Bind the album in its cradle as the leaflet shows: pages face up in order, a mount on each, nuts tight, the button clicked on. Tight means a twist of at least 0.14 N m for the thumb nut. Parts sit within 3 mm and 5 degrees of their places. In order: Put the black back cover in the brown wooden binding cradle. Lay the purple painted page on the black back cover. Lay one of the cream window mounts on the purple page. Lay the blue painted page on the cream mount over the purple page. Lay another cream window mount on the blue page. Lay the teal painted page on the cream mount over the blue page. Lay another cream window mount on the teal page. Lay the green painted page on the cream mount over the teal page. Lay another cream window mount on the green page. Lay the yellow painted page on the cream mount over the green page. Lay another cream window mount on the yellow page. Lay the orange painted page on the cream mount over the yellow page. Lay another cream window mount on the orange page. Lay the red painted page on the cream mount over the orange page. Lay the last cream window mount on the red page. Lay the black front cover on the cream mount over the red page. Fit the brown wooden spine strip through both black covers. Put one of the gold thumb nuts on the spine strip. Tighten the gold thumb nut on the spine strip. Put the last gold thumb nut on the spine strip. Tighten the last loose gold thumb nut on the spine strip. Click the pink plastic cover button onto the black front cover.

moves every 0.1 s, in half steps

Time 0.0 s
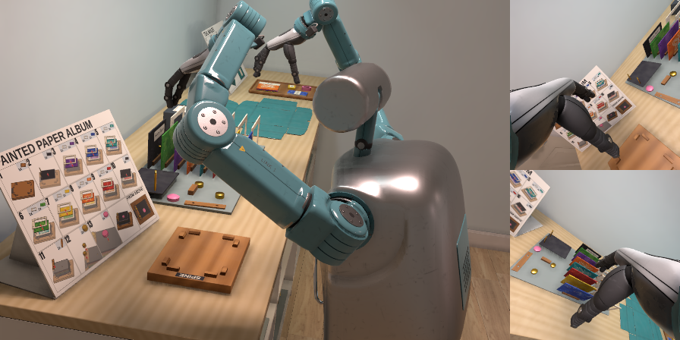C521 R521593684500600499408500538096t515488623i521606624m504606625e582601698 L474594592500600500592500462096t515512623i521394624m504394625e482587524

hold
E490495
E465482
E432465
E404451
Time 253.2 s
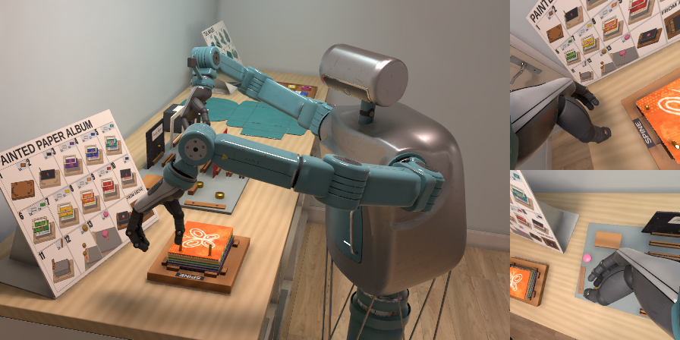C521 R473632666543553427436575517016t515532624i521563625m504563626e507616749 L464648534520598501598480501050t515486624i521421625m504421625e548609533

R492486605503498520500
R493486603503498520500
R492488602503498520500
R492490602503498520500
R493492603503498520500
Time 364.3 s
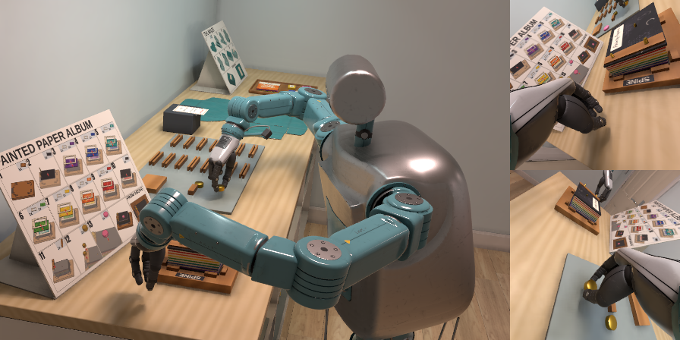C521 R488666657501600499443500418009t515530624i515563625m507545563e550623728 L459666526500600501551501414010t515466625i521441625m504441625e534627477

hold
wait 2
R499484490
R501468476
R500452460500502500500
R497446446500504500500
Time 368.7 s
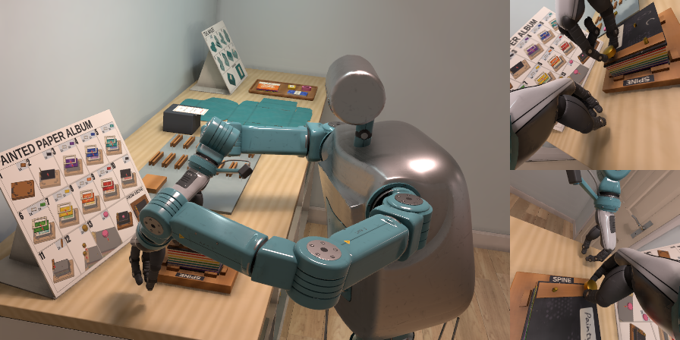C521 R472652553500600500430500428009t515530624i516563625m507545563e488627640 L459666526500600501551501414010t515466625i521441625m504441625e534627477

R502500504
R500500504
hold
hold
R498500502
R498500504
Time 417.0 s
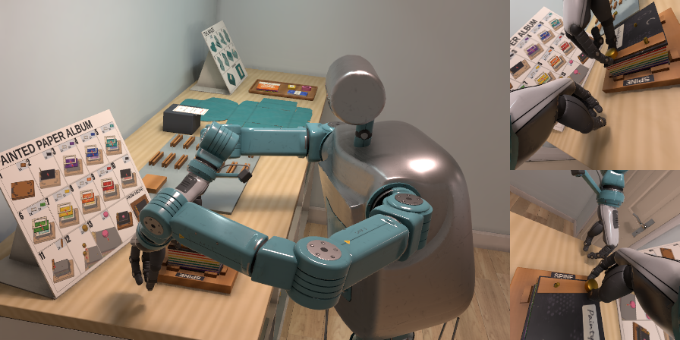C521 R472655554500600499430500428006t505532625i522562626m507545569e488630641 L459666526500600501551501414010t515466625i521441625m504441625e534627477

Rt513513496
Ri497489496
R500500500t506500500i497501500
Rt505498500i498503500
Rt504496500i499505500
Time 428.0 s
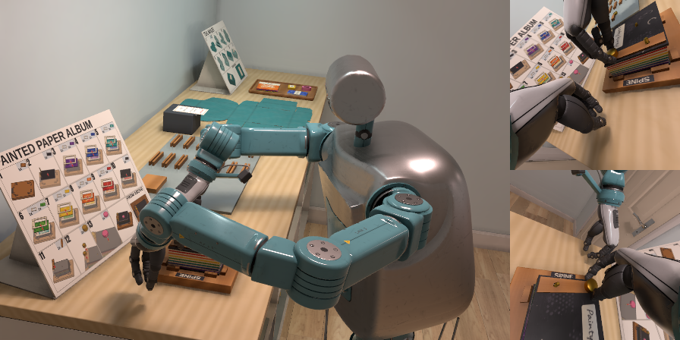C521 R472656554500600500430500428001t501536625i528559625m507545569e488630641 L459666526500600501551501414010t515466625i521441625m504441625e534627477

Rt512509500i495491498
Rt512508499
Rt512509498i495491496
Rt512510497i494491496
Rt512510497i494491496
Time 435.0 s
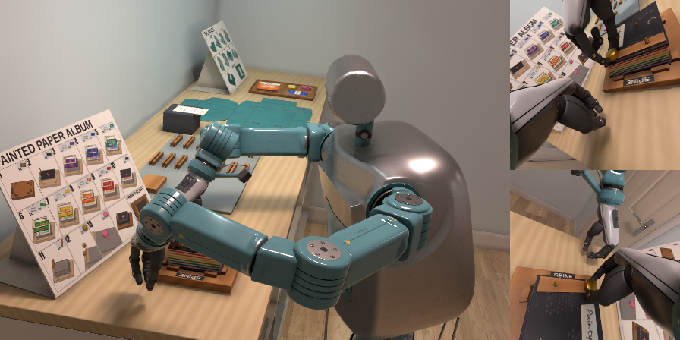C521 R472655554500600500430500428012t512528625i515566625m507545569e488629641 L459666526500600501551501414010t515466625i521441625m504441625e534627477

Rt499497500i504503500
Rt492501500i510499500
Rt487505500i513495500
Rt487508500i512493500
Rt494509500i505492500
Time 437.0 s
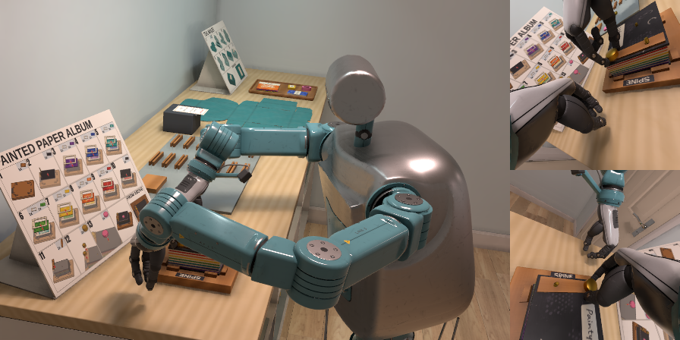C521 R472655554500600500430500428014t513527625i515568626m507545569e488629641 L459666526500600501551501414010t515466625i521441625m504441625e534627477

Rt495499500i508501500
Rt488504500i512496500
Rt486507500i513493500
Rt491508500i508492500
Rt500510500i500491499
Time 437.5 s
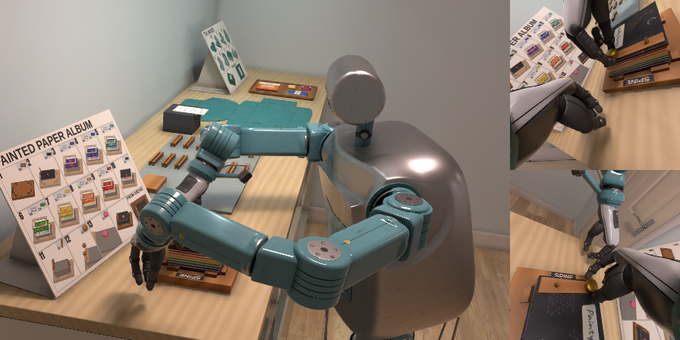C521 R472656554500600500430500428006t499532625i530561626m507545569e488630641 L459666526500600501551501414010t515466625i521441625m504441625e534627477

Rt508513499i494488497
Rt511514499i493487496
Rt512509500i495491497
Rt512508499
Rt512509498i495491496
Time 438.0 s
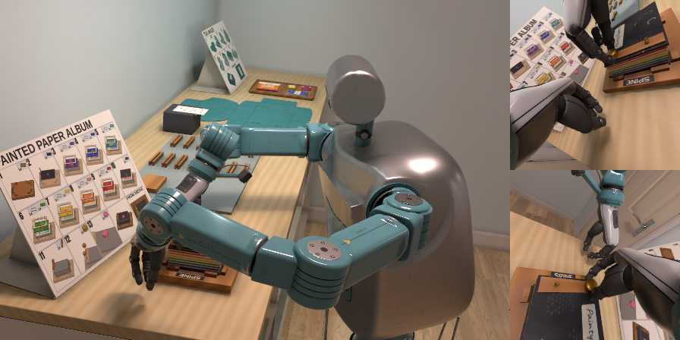C521 R472655554500600500430500428003t502535625i527560626m507545569e488630641 L459666526500600501551501414010t515466625i521441625m504441625e534627477

Rt513509498i494491496
Rt513510497i494491496
Rt514510497i494490496
Rt514511497i495490496
Rt514512497i495489496
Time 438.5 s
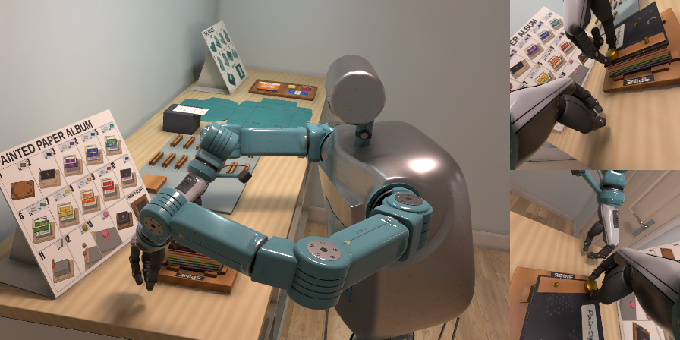C521 R472656554500600500431500428006t505533624i519562626m507545569e488630641 L459666526500600501551501414010t515466625i521441625m504441625e534627477

Ri497489496
Rt509497501i497503500
Rt509495500i499506500
Rt507495500i500506500
Rt499498500i505503500
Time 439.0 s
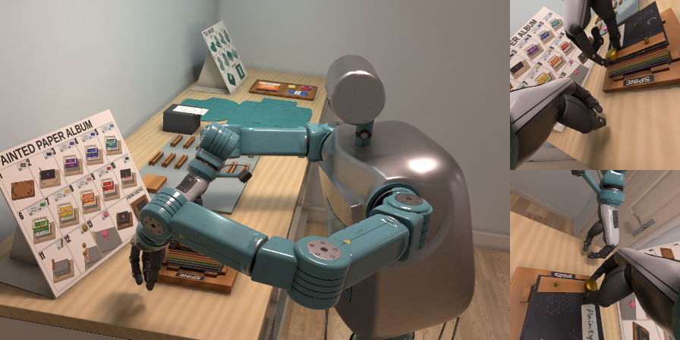C521 R472656554500600500430500428015t513527625i516568625m507545569e488630641 L459666526500600501551501414010t515466625i521441625m504441625e534627477

Rt490502500i510498500
Rt486506500i513494500
Rt489507500i511492500
Rt496509500i504492499
Rt505511500i497489498
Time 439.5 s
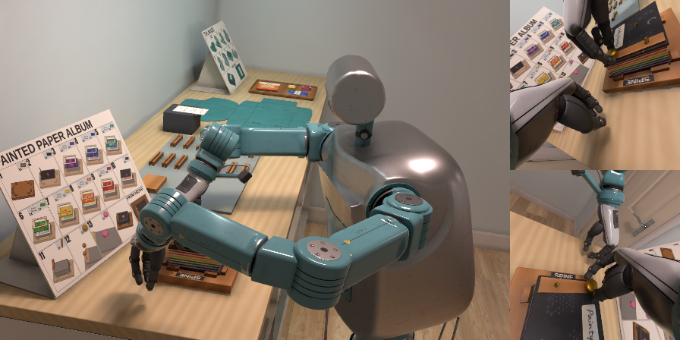C521 R472656554500600500430500428004t499534625i530560625m507545569e488630641 L459666526500600501551501414010t515466625i521441625m504441625e534627477

Rt510514498i493487496
Rt512509499i494491497
Rt512508499
Rt513508499i495491497
Rt513508499i495491497
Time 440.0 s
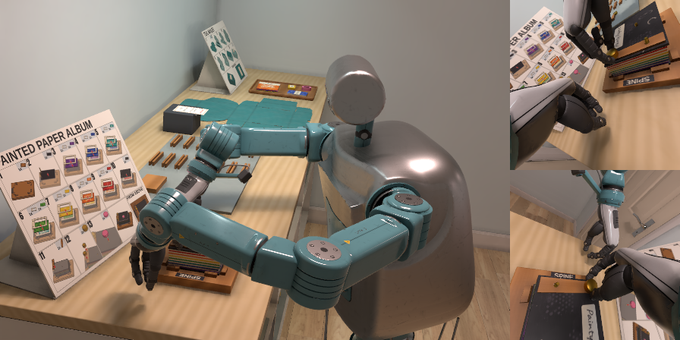C521 R472656554500600500430500428003t502535625i526560626m507545569e488630641 L459666526500600501551501414010t515466625i521441625m504441625e534627477

Rt514509498i494491496
Ri494490496
Rt514510497i495490496
Rt514510497i496489496
Ri497489496
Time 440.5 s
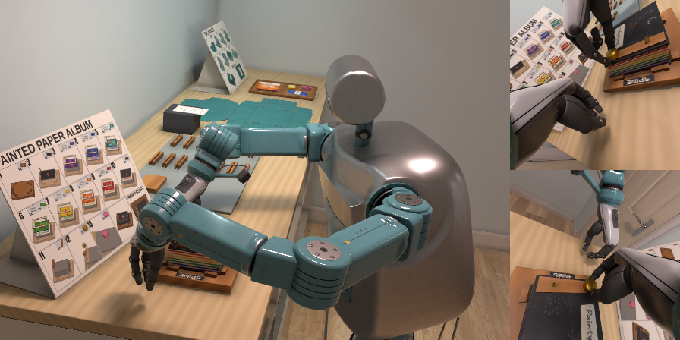C521 R471656554500600500430500428004t505535624i518562625m507545569e488630642 L459666526500600501551501414010t515466625i521441625m504441625e534627477

Rt510496501i496503500
Rt510493501i498506500
Rt509492501i499506500
Rt504495501i503504500
R502502498500502500500t493500500i508500500
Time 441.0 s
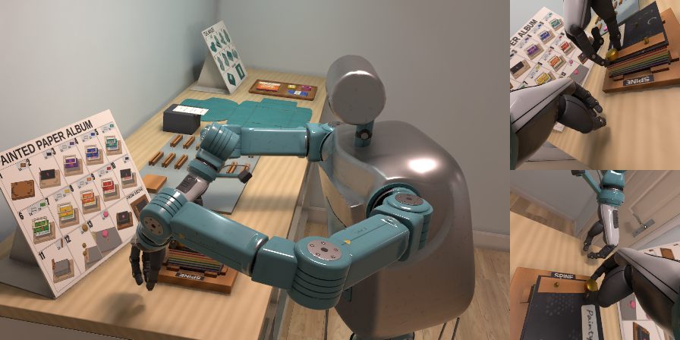C521 R472656554500600500430500428015t513527625i516568625m507545569e488630641 L460666526500600501551501414010t515466625i521441625m504441625e534627477

Rt487504500i513496500
Rt486507500i513493500
Rt492508500i507492500
Rt501511500i499490499
Rt509514499i494488497
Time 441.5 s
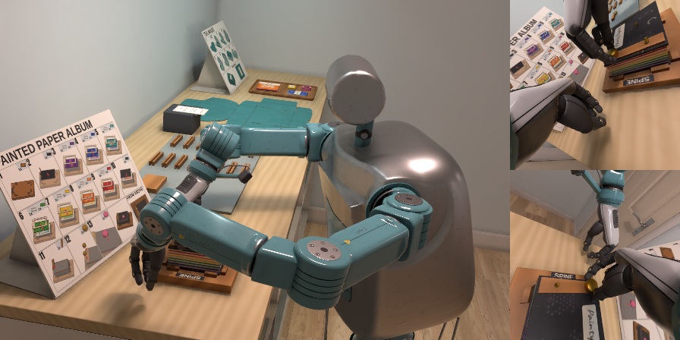C521 R472656554500600500430500429002t500535625i529559625m507545569e488630641 L459666526500600501551501414010t515466625i521441625m504441625e534627477

Rt511514498i493488496
Rt512509499i495492497
Rt512508499i495492497
Rt513508499i495492497
Rt514508498i494492496
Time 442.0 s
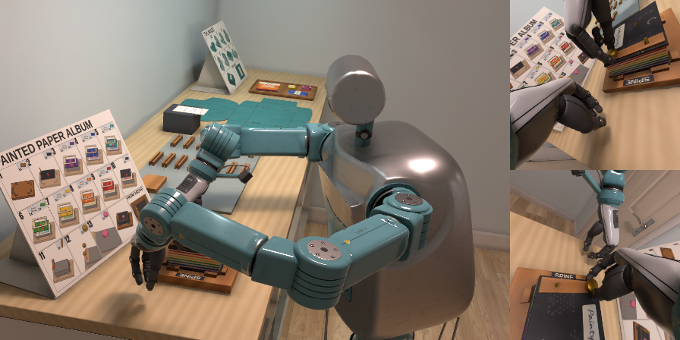C521 R472656554500600499430500428002t501536624i525560626m507545569e488630641 L460666526500600501551501414010t515466625i521441625m504441625e534627477

Rt515509498i494491496
Rt516509497i494491496
Ri495491496
Rt517511497i496490496
hold
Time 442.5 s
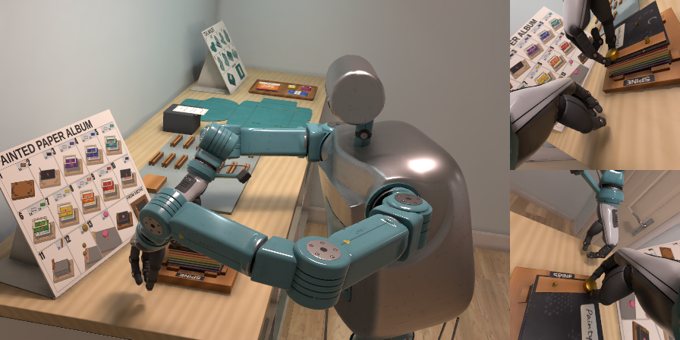C521 R471656554500600500430500429005t506534624i517562625m507545569e488630641 L459666526500600501551501414010t515466625i521441625m504441625e534627477

Rt509506499i499493498
Rt508498501i498502500
Rt508493501i498507500
Rt508493501
hold
hold
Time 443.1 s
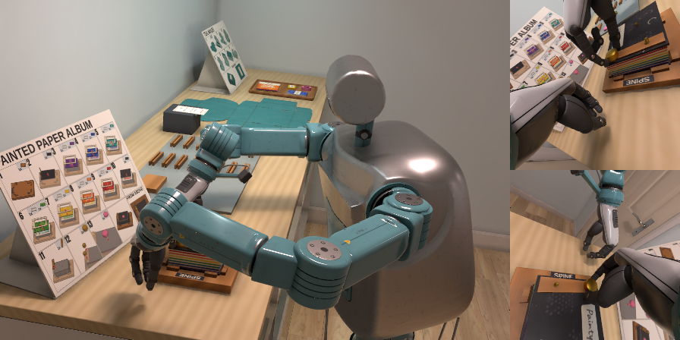C521 R472656554500600499430500429014t512527624i515568625m507545569e488630641 L460666526500600501551501414010t515466625i521441625m504441625e534627477

hold
Rt501500500
Rt501499500i500499500m500499503
Rt502498500m499499504
Rm499499504
Rt502495500i500502500
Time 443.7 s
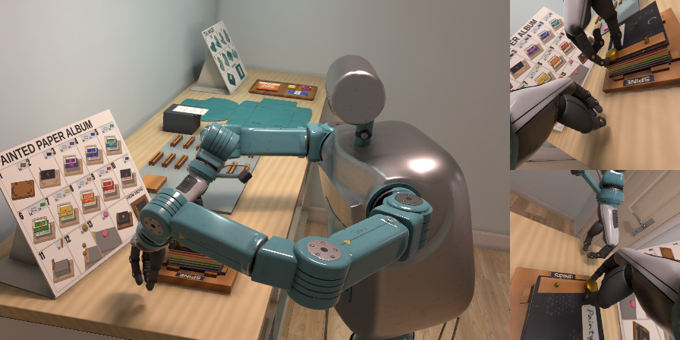C521 R472656554500600500430500429015t514526624i515569625m506544573e488630641 L459666526500600501551501414010t515466625i521441625m504441625e534627477

R500502500t502495500m500500502
Rm500500501
hold
R500504500
Rt501498501
R500500500
hold
hold
Rt500499500
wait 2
Rt500501500
Rt499505500i500496500
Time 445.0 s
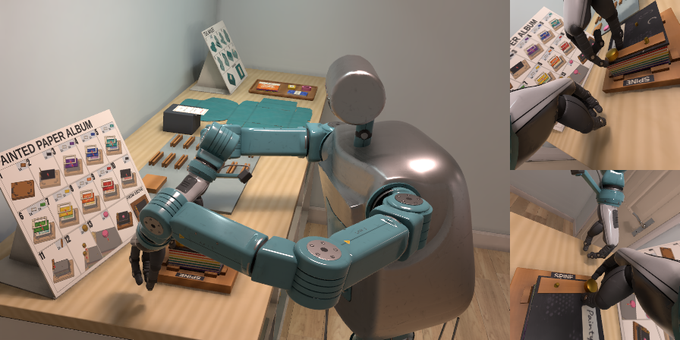C521 R472656554500600500430500429020t516523624i515571625m506543574e488630641 L459666526500600501551501414010t515466625i521441625m504441625e534627477

hold
Rt500505500
Rt500505500i500496500
Rt500505500i500496500
Rt500505500
R498502500t500502499i500499500
Rt500506498i500496499m500500499
Rt501510497i501491498m500500497
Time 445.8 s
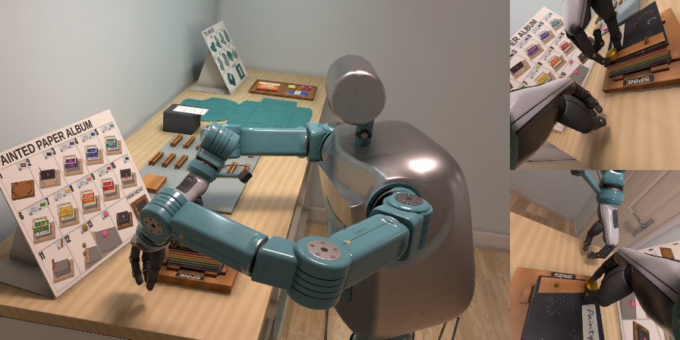C521 R472656554500600500430500429011t515529624i515565625m506543574e488630641 L460666526500600501551501414010t515466625i521441625m504441625e534627477

Rt501513497i502489497
R500504500t501512497m500500497
Rt501512497i501490497m500500497
Rm500500497
Rm500500497
Rm500500497
hold
Rm500500497
R498502500
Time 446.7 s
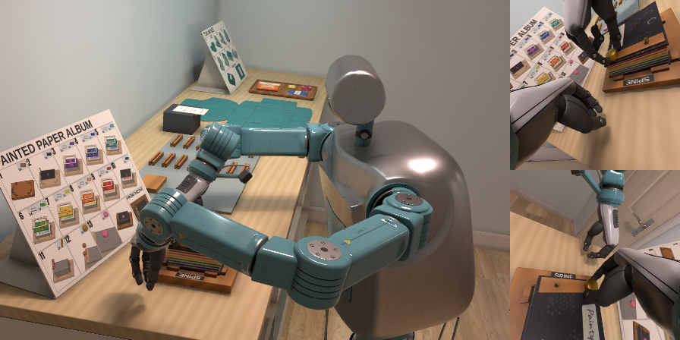C521 R472656554500600499430500429010t515530624i515564625m506544566e488630641 L460666526500600501551501414010t515466625i521441625m504441625e534627477

hold
Rm500501498
R500504500
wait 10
R498502500
hold
R498504500
hold
R500504500
hold
hold
R500504500500504500500
R500504500500516500500
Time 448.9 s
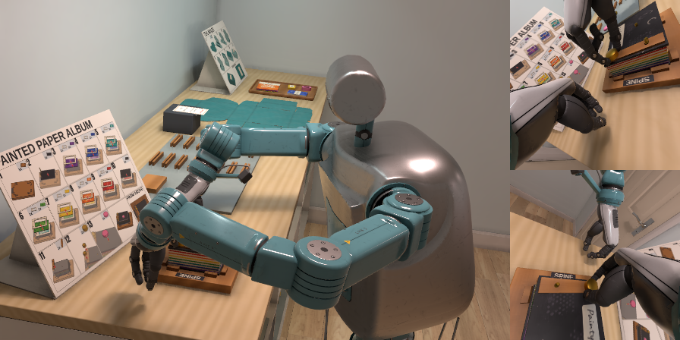C521 R472656554500600499429500429010t515530624i515564625m506545563e488630641 L460666526500600501551501414010t515466625i521441625m504441625e534627477

R498504500500528500500
R498502500500532500500
R498504500500532500500
R498504500500532500500
R498504502500530500500t507512497
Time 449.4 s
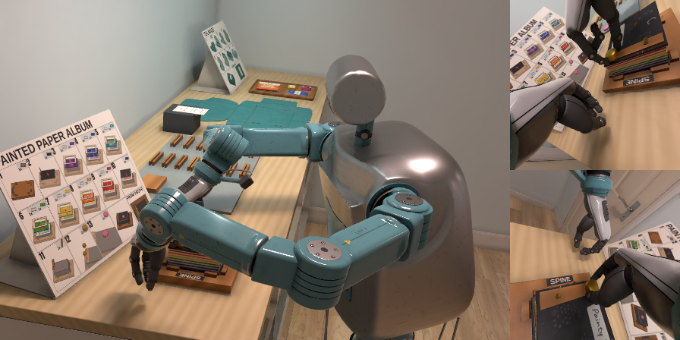C521 R472656554500600499413500450010t510529624i516564625m506545563e489628637 L460666526500600501551501414010t515466625i521441625m504441625e534627477

R500504502500522500500
R500500500500498500500t510513497
hold
R498500500500498500500
hold
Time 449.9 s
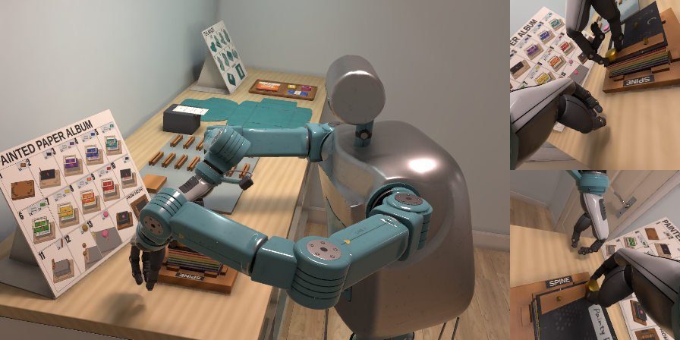C521 R472656554500600499412500453011t511529624i516565625m506545563e489628636 L459666526500600501551501414010t515466625i521441625m504441625e534627477

Rt510513497
R500500500500500500500t509512497i500491497
Rt504505499i500496499
Rt499500500i500501500
Rt499499500
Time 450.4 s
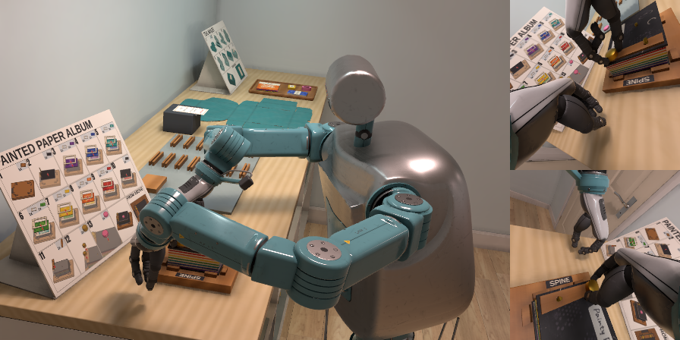C521 R472655554500600499412500453011t512529624i516565625m506545563e489628636 L459666526500600501551501414010t515466625i521441625m504441625e534627477

Rt499498500i500502500
Rt500498500i500502500
Rt500497500i500503500
Rt500497500
Ri500501500
Rt501498500i500499500
Ri500499500
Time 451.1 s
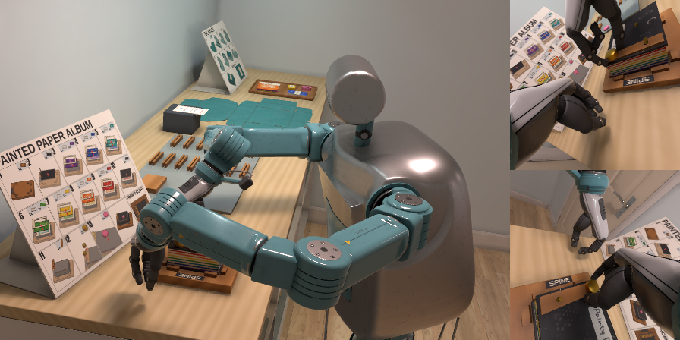C521 R472656554500600499411500454018t511524624i516568625m506545563e489628636 L459666526500600501551501414010t515466625i521441625m504441625e534627477

hold
Rt500501500
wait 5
R500500500500498500500
R498500502
R498500502500498500500
hold
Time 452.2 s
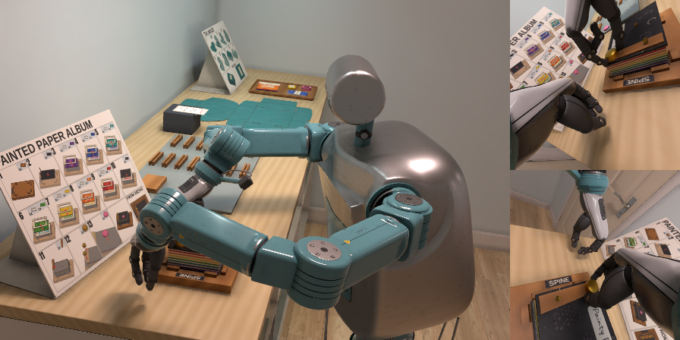C521 R472655554500600499412500453017t511524624i516568625m506545563e489628636 L459666526500600501551501414010t515466625i521441625m504441625e534627477

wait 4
R502502500
hold
R500500500
hold
hold
Rt504504500i499497500m500499511
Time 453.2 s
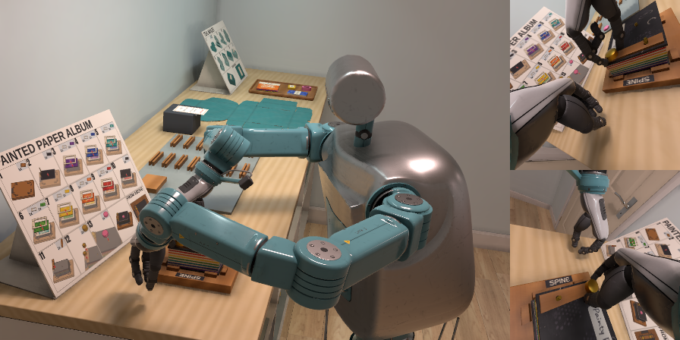C521 R472656554500600499412500452017t511525624i516568625m506545563e489629636 L459666526500600501551501414010t515466625i521441625m504441625e534627477

R500502500t504505500i499496500
R500504500t504505500
Rt503505500i500499500
R500506500t502505500
Rt502505500
R500504500t502506500
Rt502506500
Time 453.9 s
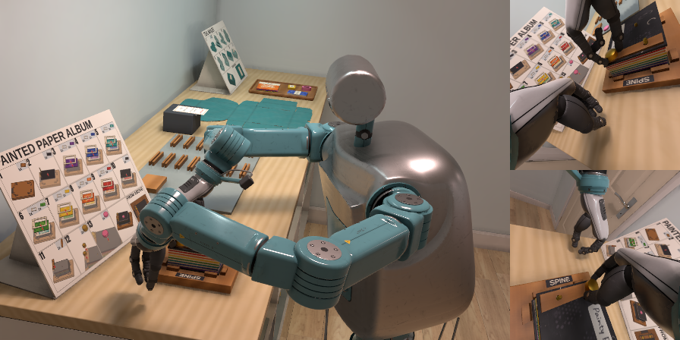C521 R472655554500600499412500452012t513529625i515568626m506544574e489629636 L460666526500600501551501414010t515466625i521441625m504441625e534627477

Rt502503499i500497499
Rt503507498i501492498m500500499
R498504500t503511497i501488497m500500497
Rt503514496i502486496
R498504500500500500500m500500497
Rm500500497
Ri501488497m500500497
Rm500500497
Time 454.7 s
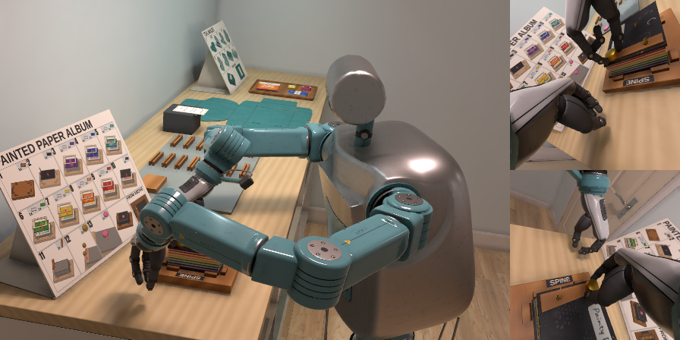C521 R472655554501600499413500452010t513530624i516566625m507544569e489629636 L460666526500600501551501414010t515466625i521441625m504441625e534627477

hold
R498504500500500500500m500500497
hold
hold
Rm500500497
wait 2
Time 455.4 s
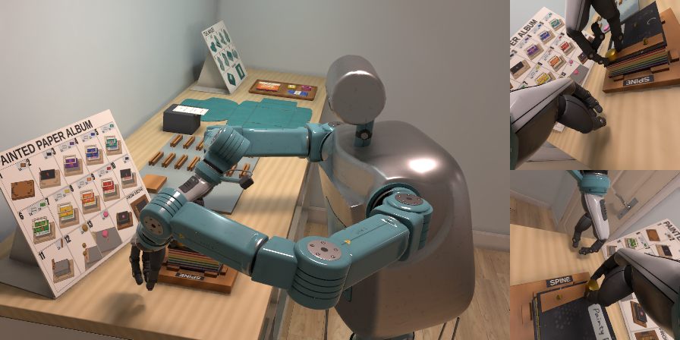C521 R472655554501600499413500451010t512530624i516565625m507544564e489629636 L460666526500600501551501414010t515466625i521441625m504441625e534627477

R498504502500504500500m500501499
R498504502500510500500
R498504500500518500500
R498504500500522500500
R498504502500522500500
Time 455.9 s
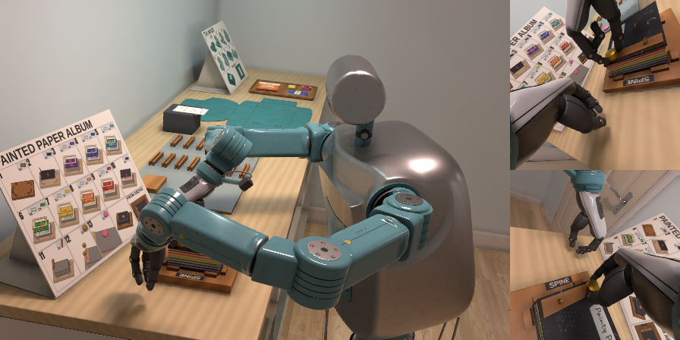C521 R472655554501600498409500458011t510530624i516565625m507545563e490628634 L460666526500600501551501414010t515466625i521441625m504441625e534627477

R498506502500522500500
R498504502502520500500
R500500500500496500500
hold
hold
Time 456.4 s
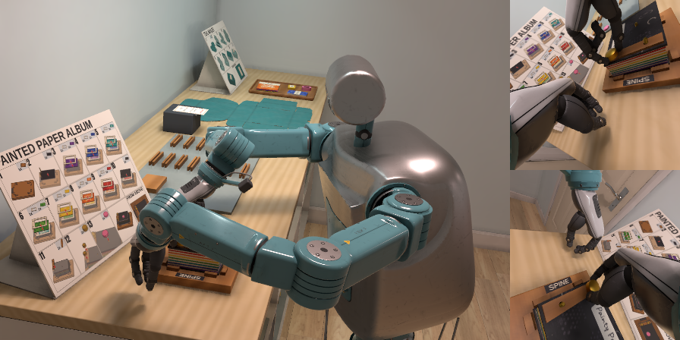C521 R473655553500600498407500464010t508530624i516565625m507545563e490628633 L459666526500600501551501414010t515466625i521441625m504441625e534627477

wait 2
Rt508512497
Rt507507499i500493498m500499503
Rt507499500i499500499m500500507
Rt507494501i499504500m500499510
Rt508494500i499504500m499500509
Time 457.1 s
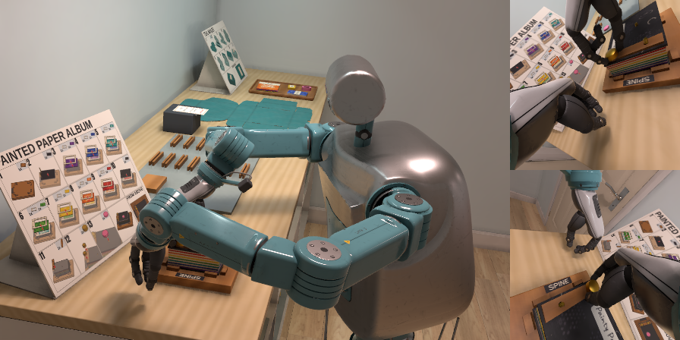C521 R472655553500600498407500464014t510527624i516568625m507544571e490628633 L459666526500600501551501414010t515466625i521441625m504441625e534627477

Rt508494500i499504500m500499504
R500502500500500500500t507496500m500500502
Rt507498500i499501500m500500501
Rt505498500i499502500
Rt502505500i500496500
Rt502510499i501491498m500500497
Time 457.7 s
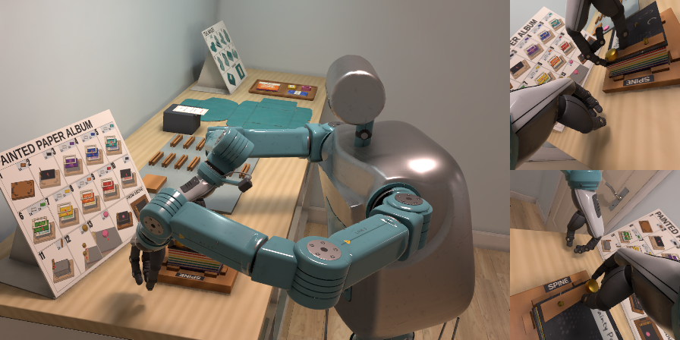C521 R472655554500600498407500464021t514522624i515571625m506543574e490628633 L459666526500600501551501414010t515466625i521441625m504441625e534627477

Rt502514498i502488497
Rm500500497
Rm500500497
Rt504510498i500493499m500500497
Rm500500497
Rt504508498i500494499m500500497
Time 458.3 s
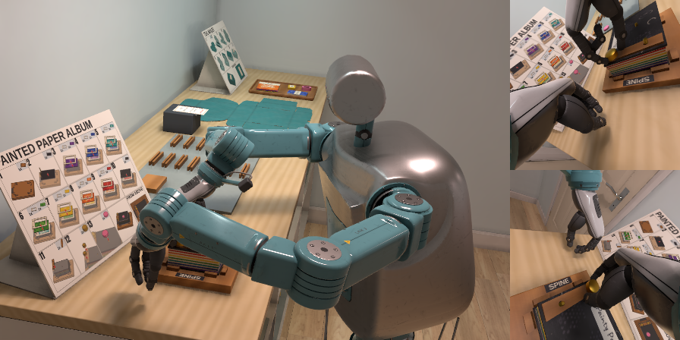C521 R473655553501600498407500464015t511525624i517567625m506543569e490628633 L460666526500600501551501414010t515466625i521441625m504441625e534627477

Rt504506499i499497499m500500497
Rt504504500i499499500m500500497
Rt504502500i499500500m500501498
Rt504501500i499501500m500501500
Rt504500500i499501500m500500502
Ri499501500m500500504
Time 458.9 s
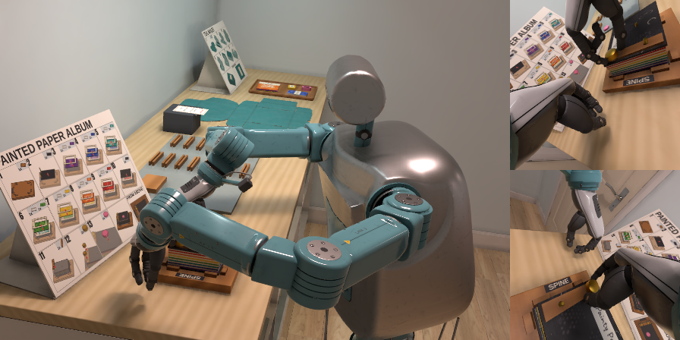C521 R473655554500600498407500464017t512525624i516568625m506544566e490628633 L459666526500600501551501414010t515466625i521441625m504441625e534627477

R500500500500500500500
R500498500500496500500t504500500i500501500m500500504
R498496500500492500500t503498500i499502500m500499504
R498494500502488500500i500502500m500499504
R500494500502482500500m500499503
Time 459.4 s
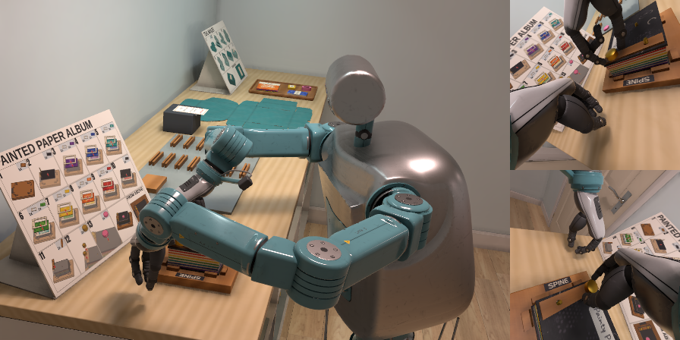C521 R472655554501600499409500459019t514523624i515571625m506543572e490628634 L459666526500600501551501414010t515466625i521441625m504441625e534627477

R500496500500474500500m500500502
R500498500500468500500m500501502
R500500500500466500500
R500500500500466500500
R500500500500466500500
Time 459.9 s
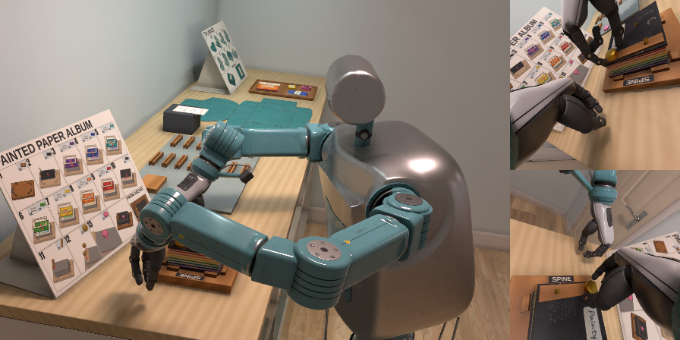C521 R472654554501600500424500435020t515523624i515571625m506544574e489630639 L459666526500600501551501414010t515466625i521441625m504441625e534627477

R498500500500468500500
R498500500500468500500
R500500500500466500500
R500500500498466500500
R500500500498466498500
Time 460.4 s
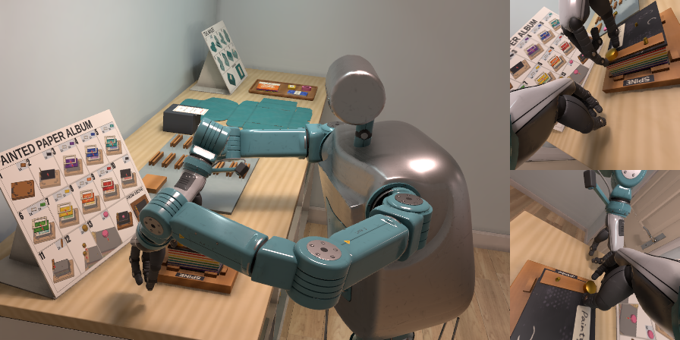C521 R472654553500600500448500415020t515523624i515571625m506544574e488632642 L459666526500600501551501414010t515466625i521441625m504441625e534627477

R500500502500466498500
R500500502500468500500
R500500500500468500500
R498500500500466500500e500496498
R498500500500466500500
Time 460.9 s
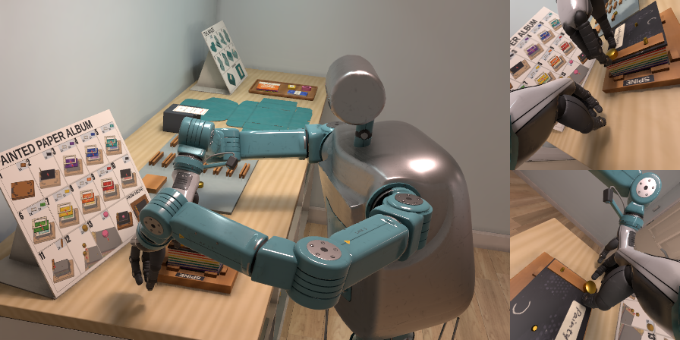C521 R472654553501600500477500403020t515523624i515571625m506544574e488633643 L459666526500600501551501414010t515466625i521441625m504441625e534627477

R500500500500468500500
R500500500500472500500
R500500500500476500500
R500500500500482500500
R500500500500488500500
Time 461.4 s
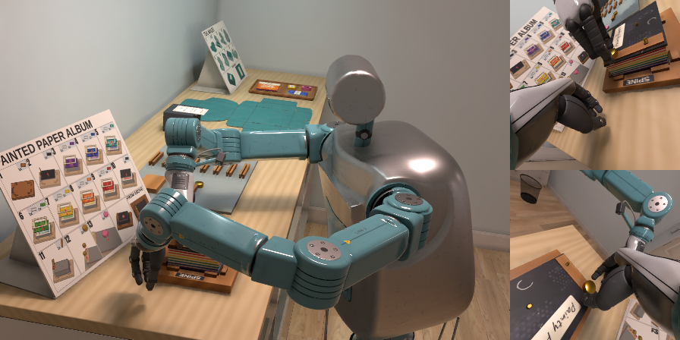C521 R472654553501600500500500400020t515523624i515571625m506544574e488633641 L459666526500600501551501414010t515466625i521441625m504441625e534627477

R500500500500494500500
hold
hold
R500500502
hold
R502502504
